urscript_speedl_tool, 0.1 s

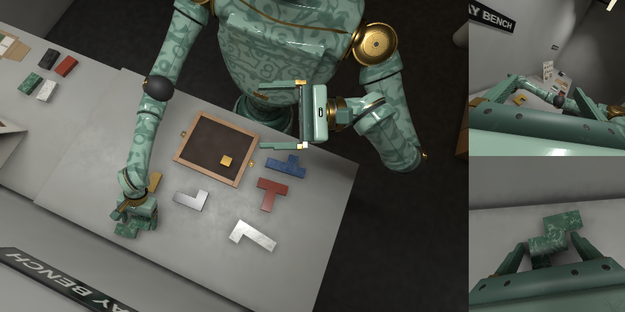R -305 940 59, -14 84 -53, -97 -1 24, 91. L 67 511 244, -100 7 0, -1 -24 97, 110. Base. Camera 1823, 1 96 30, 100 -1 0

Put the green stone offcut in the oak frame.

speedl(in_tool([0.001, -0.001, 0.007, 0.00, 0.00, 0.00]), a=5) # right
rq_move(137) # right
speedl(in_tool([0.000, 0.000, 0.000, 0.00, 0.00, 0.00]), a=5) # left
rq_move(0) # left
set_base([0.000, 0.000, 0.00])
